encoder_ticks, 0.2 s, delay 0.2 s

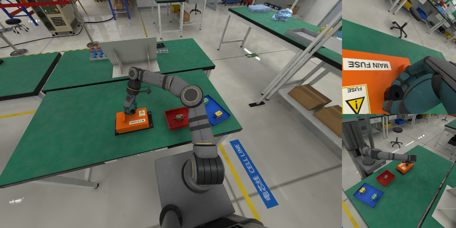R joints 13 65 71 66 -22 81 -88, 457 261 84, 0 0 -100, -64 77 0, 24, tips 13 20 105, 18 56 105, 3 57 105. Torso joints 460. Base. Head -14 54. Camera 11 141 622, 57 -14 -81, -24 -97 0
2195,2782,2855,2799,1799,2971,1052,24,13,20,105,18,56,105,3,57,105,460,0,0,2048,1888,2666

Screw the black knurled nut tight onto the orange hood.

2198,2785,2853,2807,1797,2963,1049,9,16,47,94,17,39,99,4,47,101,460,0,0,2048,1889,2666
